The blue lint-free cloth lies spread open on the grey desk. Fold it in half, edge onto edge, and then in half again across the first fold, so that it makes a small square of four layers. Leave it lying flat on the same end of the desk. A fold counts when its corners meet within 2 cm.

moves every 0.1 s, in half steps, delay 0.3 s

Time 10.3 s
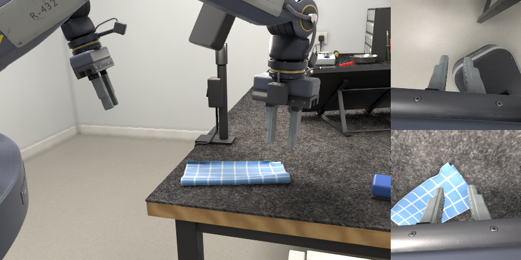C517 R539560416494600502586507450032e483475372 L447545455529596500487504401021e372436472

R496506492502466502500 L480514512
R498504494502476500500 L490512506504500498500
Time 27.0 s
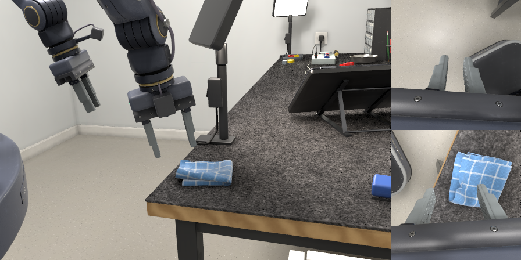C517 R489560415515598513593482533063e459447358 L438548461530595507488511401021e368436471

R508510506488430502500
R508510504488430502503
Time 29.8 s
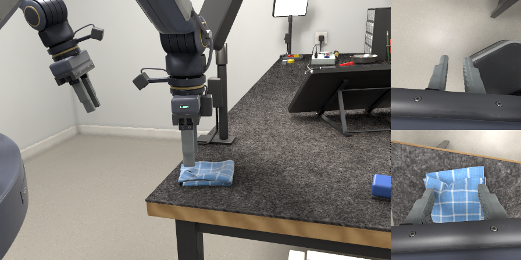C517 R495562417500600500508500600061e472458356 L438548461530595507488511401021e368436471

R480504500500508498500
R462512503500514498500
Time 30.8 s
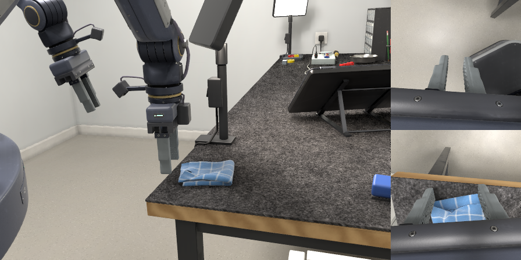C517 R484571418500600500514500599061e473459362 L438548461530595507488511401021e368436471

R510500498
R514500498
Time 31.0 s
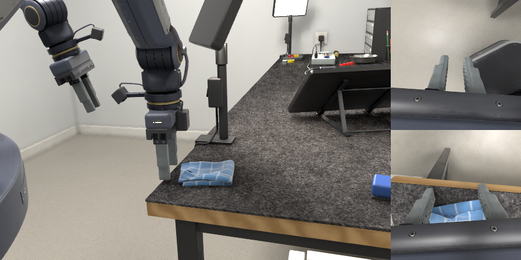C517 R484573418500600500514500599061e473460363 L438548461530595507488511401021e368436471

R514498498
R512498498
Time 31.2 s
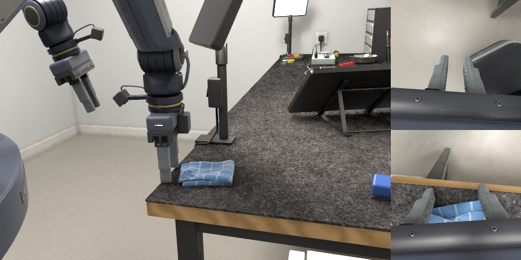C517 R485573418500600500514500599061e474460363 L438548461530595507488511401021e368436471

R510498498
R506500500
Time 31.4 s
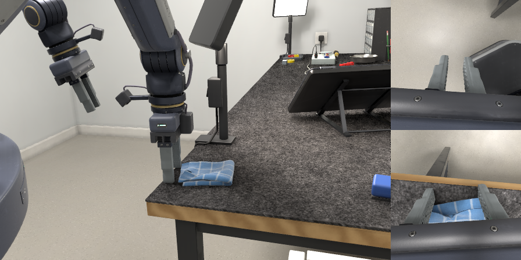C517 R487573418500600500514500599061e474461362 L438548461530595507488511401021e368436471

R502498500
hold
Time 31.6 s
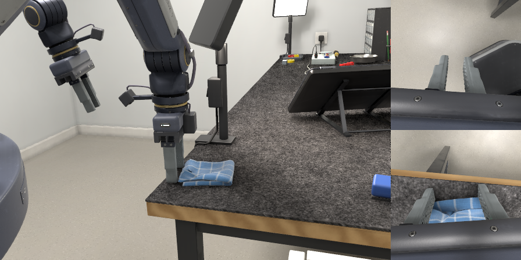C517 R488573417500600500514500599061e474461362 L438548461530595507488511401021e368436471

R494496500
R488492500
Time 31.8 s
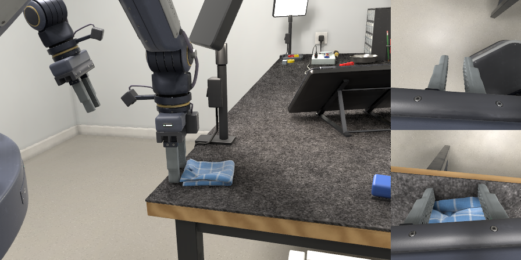C517 R489573417500600500514500599061e475461362 L438548461530595507488511401021e368436471

R482478500
R480464500
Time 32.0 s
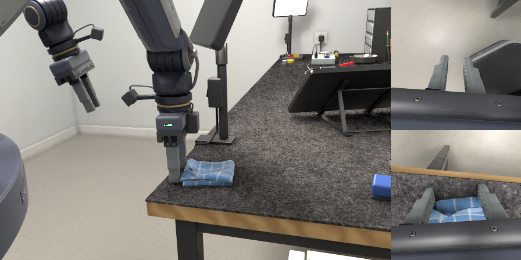C517 R489573417500600500514500599061e475461362 L438548461530595507488511401021e368436471

R482450500
R484448500
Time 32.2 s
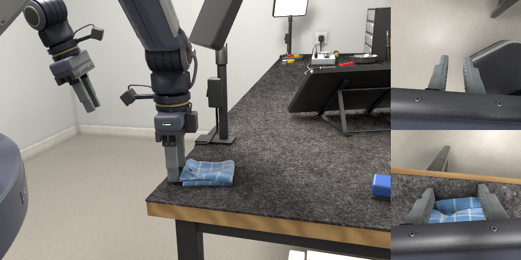C517 R488573418500600500514500599061e474461362 L438548461530595507488511401021e368436471

R490464500
hold
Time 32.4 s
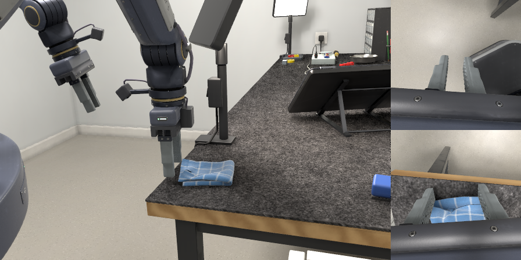C517 R485568418500600500514500599061e471457360 L438548461530595507488511401021e368436471

hold
hold
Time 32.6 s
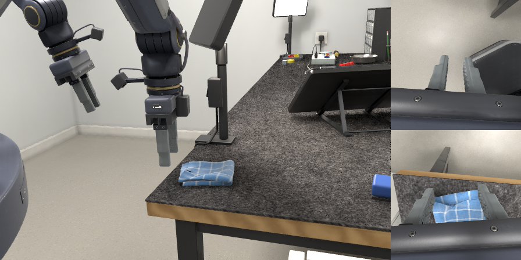C517 R484563418500600500514500599061e469455358 L438548461530595507488511401021e368436471

R498480492
R498460484
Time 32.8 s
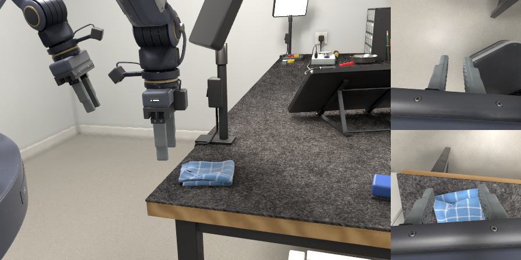C517 R484562418500600500514500599061e469455358 L438548461530595507488511401021e368436471

R497446474
R497438466
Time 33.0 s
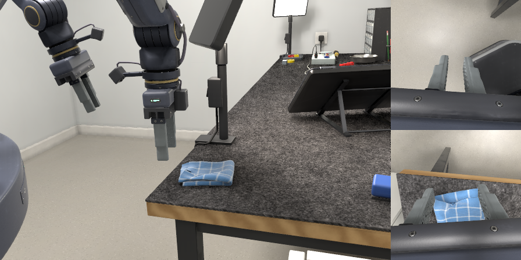C517 R484562418500600500514500599061e468454357 L438548461530595507488511401021e368436471

R497438462
R497446462
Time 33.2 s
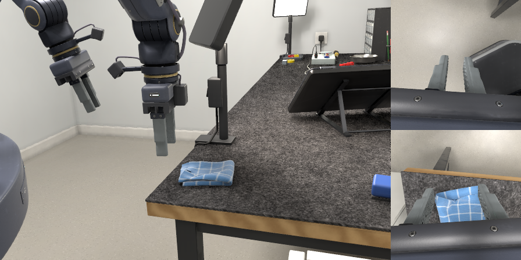C517 R484557416500600500514500599061e465451354 L438548461530595507488511401021e368436471

R497462464
R497478468
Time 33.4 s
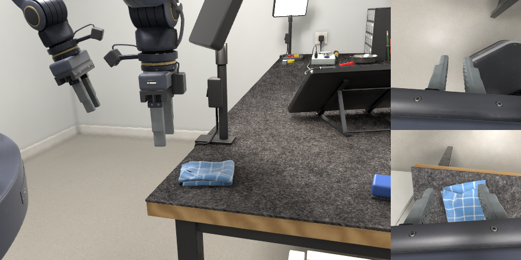C517 R484550412500600500514500599061e461448349 L438548461530595507488511401021e368436471

R498490480
hold
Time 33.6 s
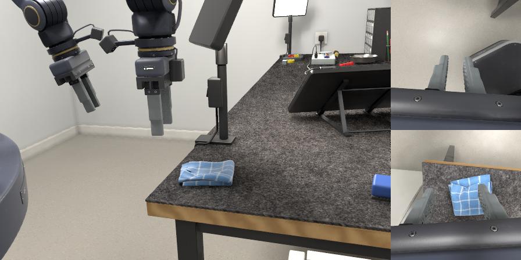C517 R484545408500600500514500599061e457446345 L438548461530595507488511401021e368436471

hold
hold
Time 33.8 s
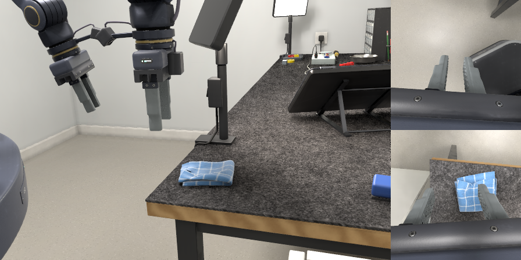C517 R483543405500600500514500599061e456445343 L438548461530595507488511401021e368436471

hold
hold
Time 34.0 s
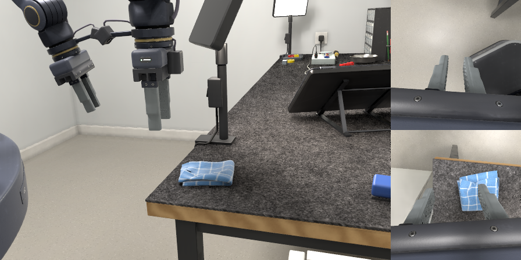C517 R483543405500600500514500599061e456445343 L438548461530595507488511401021e368436471

hold
hold
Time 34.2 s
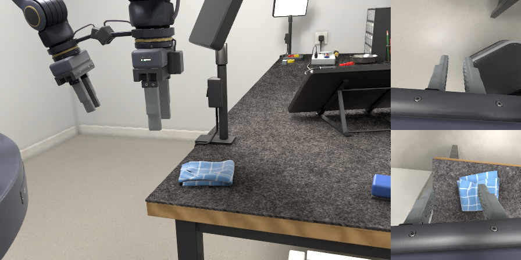C517 R483543405500600500514500599061e456445343 L438548461530595507488511401021e368436471

hold
hold
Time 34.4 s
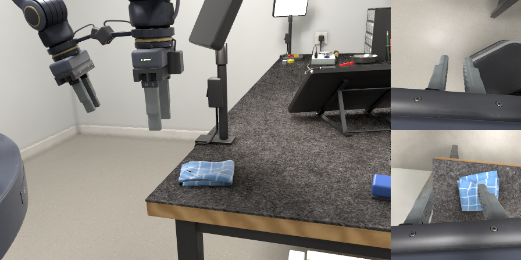C517 R483543405500600500514500599061e456445343 L438548461530595507488511401021e368436471

hold
hold
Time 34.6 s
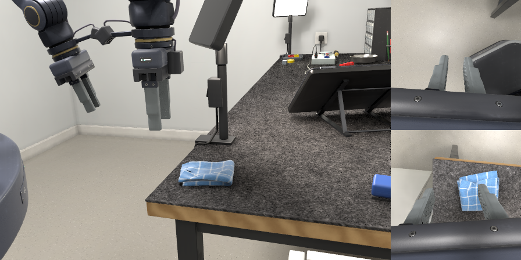C517 R483543405500600500514500599061e456445343 L438548461530595507488511401021e368436471

done
